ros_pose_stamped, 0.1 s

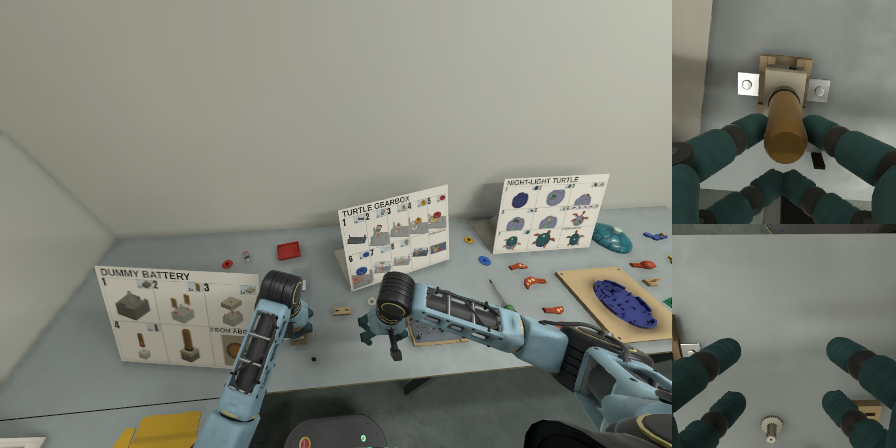R 333 -141 109, 0 0 -100, -1 100 0, 48, tips 19 -32 130, 19 32 131, -19 32 131, -19 -32 131. L 366 86 103, 0 0 -100, 9 -100 0, 16, tips 18 16 130, 19 -16 131, -19 -6 127, -19 5 127. Base. Camera 133 -7 743, 70 -5 -72, -8 -100 0
right_pose: {position: {x: 0.3331, y: -0.1412, z: 0.1089}, orientation: {x: 0.004, y: -1.000, z: -0.002, w: 0.000}}
right_gripper: {position: 0.0483}
right_thumb: {thumb_x: 0.0186, thumb_y: -0.0322, thumb_z: 0.1304}
right_index: {index_x: 0.0186, index_y: 0.0323, index_z: 0.1307}
right_middle: {middle_x: -0.0186, middle_y: 0.0320, middle_z: 0.1308}
right_ring: {ring_x: -0.0186, ring_y: -0.0323, ring_z: 0.1307}
left_pose: {position: {x: 0.3661, y: 0.0858, z: 0.1026}, orientation: {x: -0.999, y: -0.045, z: -0.001, w: 0.002}}
left_gripper: {position: 0.0158}
left_thumb: {thumb_x: 0.0182, thumb_y: 0.0164, thumb_z: 0.1301}
left_index: {index_x: 0.0186, index_y: -0.0156, index_z: 0.1306}
left_middle: {middle_x: -0.0186, middle_y: -0.0057, middle_z: 0.1274}
left_ring: {ring_x: -0.0186, ring_y: 0.0046, ring_z: 0.1268}
base: {forward: 0.0000, left: 0.0000, turn_left: 0.000}

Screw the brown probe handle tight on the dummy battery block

right_pose: {position: {x: 0.3329, y: -0.1413, z: 0.1090}, orientation: {x: 0.004, y: -1.000, z: -0.002, w: 0.000}}
right_gripper: {position: 0.0488}
right_thumb: {thumb_x: 0.0186, thumb_y: -0.0324, thumb_z: 0.1304}
right_index: {index_x: 0.0186, index_y: 0.0334, index_z: 0.1308}
right_ring: {ring_x: -0.0186, ring_y: -0.0334, ring_z: 0.1307}
left_pose: {position: {x: 0.3662, y: 0.0872, z: 0.1022}, orientation: {x: -1.000, y: 0.003, z: 0.000, w: 0.002}}
left_gripper: {position: 0.0008}
left_thumb: {thumb_x: 0.0191, thumb_y: -0.0068, thumb_z: 0.1181}
left_index: {index_x: 0.0186, index_y: 0.0204, index_z: 0.1086}
left_middle: {middle_x: -0.0186, middle_y: 0.0203, middle_z: 0.1104}
left_ring: {ring_x: -0.0186, ring_y: -0.0204, ring_z: 0.1098}
base: {forward: 0.0002, left: 0.0000, turn_left: 0.000}
